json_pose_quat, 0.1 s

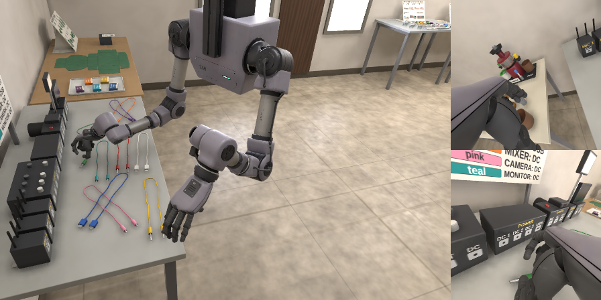R 478 -416 55, 40 5 -92, 8 -100 -2, 16, tips 15 24 108, 23 67 110, 5 43 74, -11 40 66, -27 37 59. L 522 321 262, 0 0 -100, -100 0 0, 96, tips 15 12 123, 26 -106 124, 5 -106 125, -16 -106 122, -40 -102 103. Base. Camera 900 760 897, -63 -53 -57, -67 74 6
{"right": {"position": [0.478, -0.416, 0.055], "rotation": [0.016, -0.978, -0.038, -0.205], "gripper": 0.016, "thumb": [0.015, 0.024, 0.108], "index": [0.023, 0.067, 0.110], "middle": [0.005, 0.043, 0.074], "ring": [-0.011, 0.040, 0.066], "little": [-0.027, 0.037, 0.059]}, "left": {"position": [0.522, 0.321, 0.262], "rotation": [0.000, 0.707, -0.707, 0.000], "gripper": 0.096, "thumb": [0.015, 0.012, 0.123], "index": [0.026, -0.106, 0.124], "middle": [0.005, -0.106, 0.125], "ring": [-0.016, -0.106, 0.122], "little": [-0.040, -0.102, 0.103]}, "base": [0.000, 0.000, 0.000]}

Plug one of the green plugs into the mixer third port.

{"right": {"position": [0.474, -0.421, 0.046], "rotation": [0.027, -0.976, -0.098, -0.195], "thumb": [0.015, 0.023, 0.108], "index": [0.023, 0.068, 0.110], "middle": [0.005, 0.044, 0.074], "ring": [-0.011, 0.041, 0.066], "little": [-0.027, 0.037, 0.060]}, "left": {"index": [0.026, -0.105, 0.124]}}
